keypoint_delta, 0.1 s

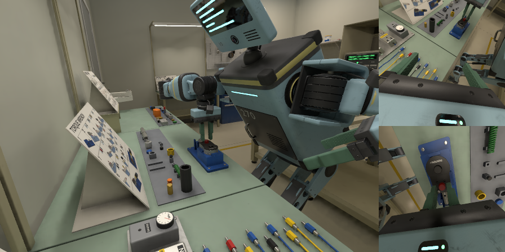R 55 272 740, 0 100 1, -94 0 -33, 23. L 253 173 352, -57 58 59, 72 0 69, 110. Base. Camera 368, -2 28 96, 100 6 0

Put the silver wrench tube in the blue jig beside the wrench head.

R501495500500500500500500500 L500500500
